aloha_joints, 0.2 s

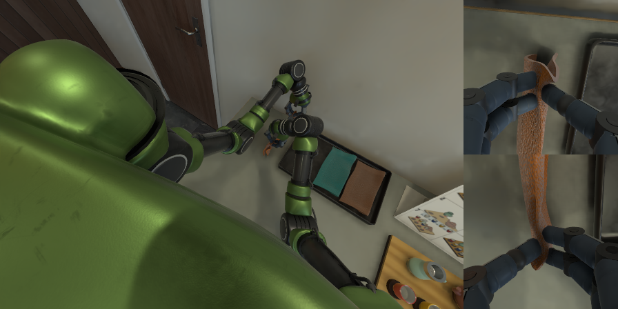R joints -32 17 105 33 -92 129, 491 106 116, 9 6 -99, 2 -100 -5, 0, tips 0 -7 143, 12 10 145, -12 9 145. L joints -3 37 73 43 -98 103, 693 106 116, 9 -5 -99, 1 -100 5, 1, tips 0 8 143, 12 -10 145, -12 -9 145. Torso joints 570. Base. Head 37 65. Camera 83 37 773, 33 25 -91, 61 -80 0
[-0.056, 0.645, 1.275, 0.752, -1.716, 1.796, 0.01, 0.000, 0.008, 0.143, 0.012, -0.010, 0.145, -0.012, -0.009, 0.145, -0.558, 0.305, 1.825, 0.583, -1.605, 2.260, 0.00, 0.000, -0.007, 0.143, 0.012, 0.010, 0.145, -0.012, 0.009, 0.145, 0.570, 0.000, 0.000, 0.000, 0.651, 1.140]

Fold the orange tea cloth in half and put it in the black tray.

[-0.066, 0.646, 1.271, 0.744, -1.708, 1.800, 0.00, 0.000, -0.003, 0.138, 0.012, -0.001, 0.141, -0.012, -0.001, 0.141, -0.549, 0.298, 1.837, 0.584, -1.615, 2.254, 0.00, 0.000, 0.004, 0.138, 0.012, 0.001, 0.142, -0.012, 0.000, 0.141, 0.570, 0.000, 0.000, 0.000, 0.651, 1.140]
